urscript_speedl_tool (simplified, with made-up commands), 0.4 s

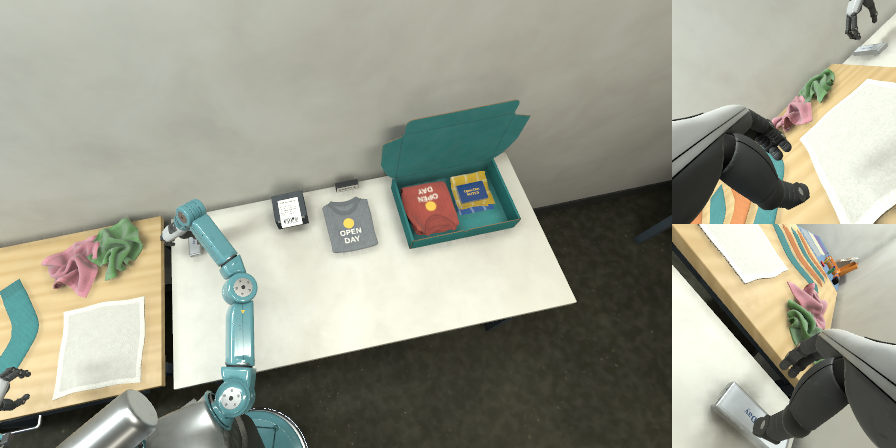R -604 1234 532, -3 99 17, -97 1 -23, 66, tips 15 7 124, 21 88 126, 4 88 125. L -944 1141 49, -5 97 26, 17 26 -95, 44, tips 15 -18 125, 21 -77 125, 4 -76 126. Base. Camera 1344, -5 90 42, 100 5 0

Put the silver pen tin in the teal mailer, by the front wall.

right: speedl(in_tool([-0.021, -0.001, 0.089, 0.00, 0.00, 0.00]), a=5)
right: rq_move(109)
right: set_thumb([0.000, 0.008, 0.000])
right: set_index([0.000, -0.007, 0.000])
right: set_middle([0.000, -0.005, 0.000])
left: speedl(in_tool([0.000, 0.000, 0.000, 0.00, 0.00, 0.00]), a=5)
left: rq_move(139)
left: set_thumb([0.000, 0.000, 0.000])
left: set_index([0.000, 0.000, 0.000])
left: set_middle([0.000, 0.000, 0.000])
set_base([0.000, 0.000, 0.000])
